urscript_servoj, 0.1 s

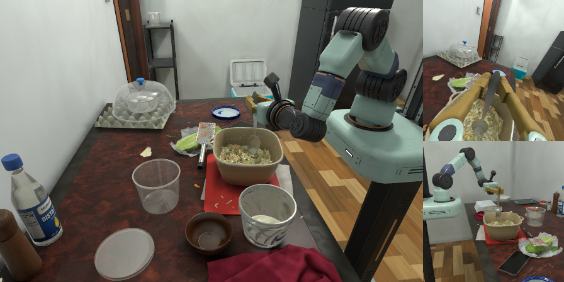R joints -31 43 113 -71 91 -22, 354 -71 1007, 24 -96 -12, -97 -24 -1, 12. Torso joints 708. Camera 534 583 1281, -8 -85 -51, -100 10 -1
servoj([-0.5411, 0.7580, 1.9675, -1.2477, 1.5805, -0.3911])
rq_move(225)
set_torso([0.708])

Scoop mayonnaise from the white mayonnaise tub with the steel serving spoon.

rq_move(255)
